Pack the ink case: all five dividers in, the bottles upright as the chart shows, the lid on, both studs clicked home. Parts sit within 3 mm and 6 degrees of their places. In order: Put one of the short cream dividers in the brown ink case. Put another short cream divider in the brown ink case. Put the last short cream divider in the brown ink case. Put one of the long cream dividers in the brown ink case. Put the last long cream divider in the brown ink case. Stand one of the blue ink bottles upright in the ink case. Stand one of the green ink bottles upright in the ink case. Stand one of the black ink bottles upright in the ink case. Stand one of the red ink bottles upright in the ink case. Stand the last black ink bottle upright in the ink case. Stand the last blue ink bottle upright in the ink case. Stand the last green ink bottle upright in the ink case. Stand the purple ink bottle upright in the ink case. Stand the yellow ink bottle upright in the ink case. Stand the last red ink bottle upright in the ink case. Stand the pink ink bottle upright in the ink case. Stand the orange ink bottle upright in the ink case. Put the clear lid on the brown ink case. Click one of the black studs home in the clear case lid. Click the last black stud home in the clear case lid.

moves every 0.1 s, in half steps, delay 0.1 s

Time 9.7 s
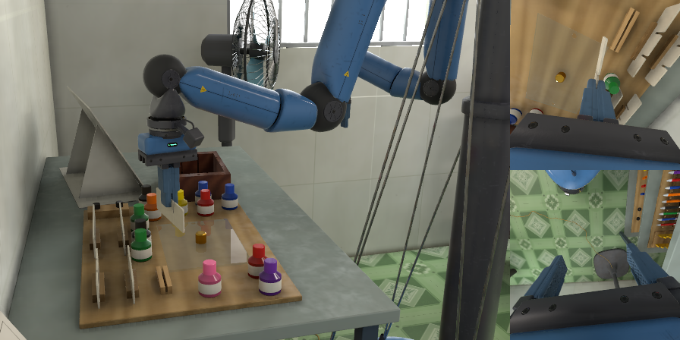C516 R555593680500600500408500462094e619554635 L459591512500600499415499447001e533550538

L504498608503464500500
L501502606502464501500
L498502604502464501500
L497500598503464500500
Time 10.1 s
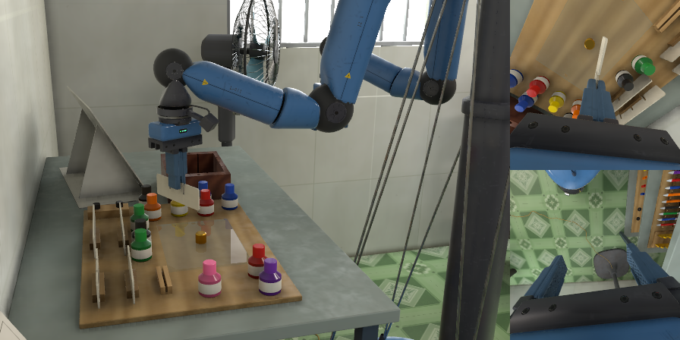C516 R555593680500600500408500462094e619554635 L459591535500600499432499426001e537552544

L496500595501464498500
L497502598500464500500
L497502601502464501500
L498502599502464501500
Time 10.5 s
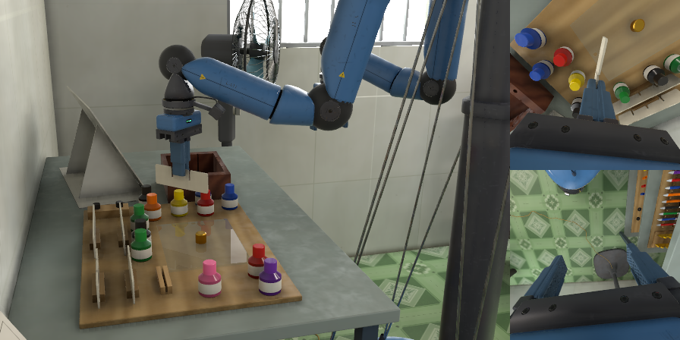C516 R555593680500600500408500462094e619554635 L459591556501600499455499411001e537551549

L497500601502464501500
L496496603503464500500
L496494605503464500500
L499502605500466500500
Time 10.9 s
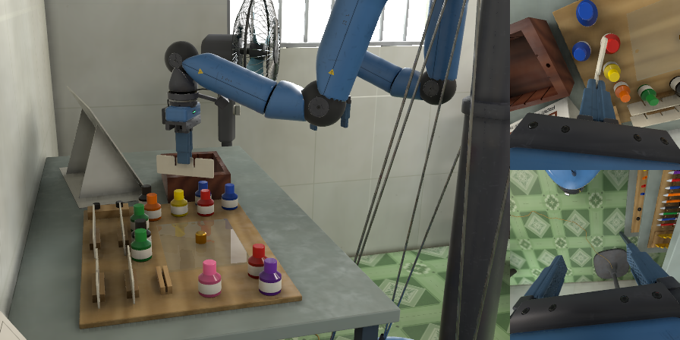C516 R555593680500600500408500462094e619554635 L458591579501600500481500402001e533550554

L498504606500466500500
L495502607502466501500
L495502604502468501500
L498502599503472500500
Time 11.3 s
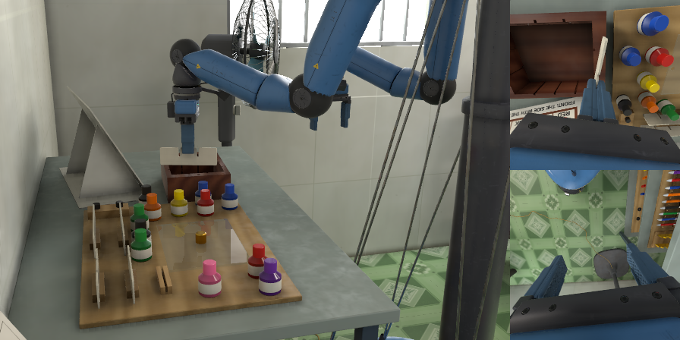C516 R555593680500600500408500462094e619554635 L458592601500600499507499400001e527547564

L499504588503476500500
L501506574500480500500
L503510554500486500500
L504516530
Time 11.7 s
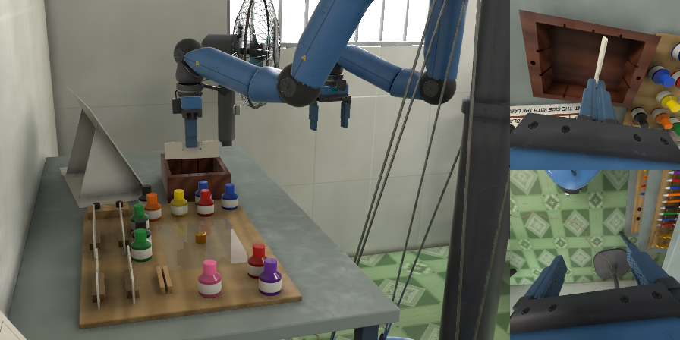C516 R555593680500600500408500462094e619554635 L458593618501600499522499402001e523543572

L502514511
L500506503
L500500500502500501500
hold
